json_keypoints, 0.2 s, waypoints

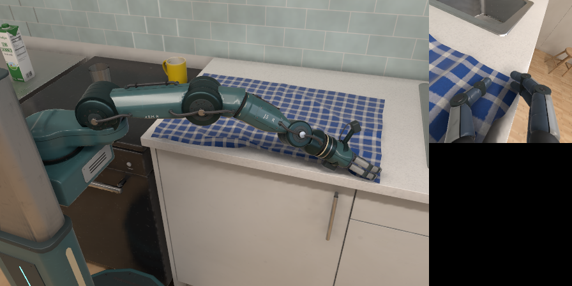R 319 -743 75, 29 -82 -49, -87 -44 22, 29, tips 0 -21 122, 10 22 123, -10 22 124. Camera -503 -665 699, 75 31 -58, 36 -93 -4
{"arm": {"points": [283.5, -644.2, 134.1, 340.2, -731.9, 70.1, 297.4, -753.6, 80.8], "thumb": [0.0, -21.4, 121.8], "index": [9.7, 22.0, 123.1], "middle": [-9.7, 22.2, 123.5]}}

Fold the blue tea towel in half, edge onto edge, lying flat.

{"arm": {"points": [281.1, -644.6, 129.0, 339.5, -731.1, 64.3, 294.4, -754.0, 75.0], "thumb": [0.0, -24.4, 122.8], "index": [9.7, 22.6, 123.4], "middle": [-9.7, 22.3, 123.5]}}
